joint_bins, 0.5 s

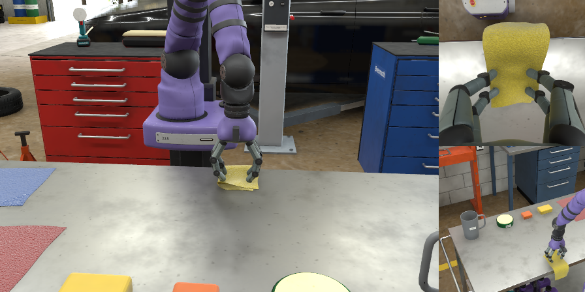R joints -31 27 -2 125 3 28 -63, 402 190 867, 0 1 -100, 0 100 1, 48, tips 18 -32 147, 18 32 147, -18 32 147, -18 -32 147. Torso joints 529. Camera 1342 229 1305, -93 -8 -36, -8 100 0

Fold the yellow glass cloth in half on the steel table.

133 135 128 112 128 137 123 100 128 128 128 128 128 128 128 129 128 128 128 128 128
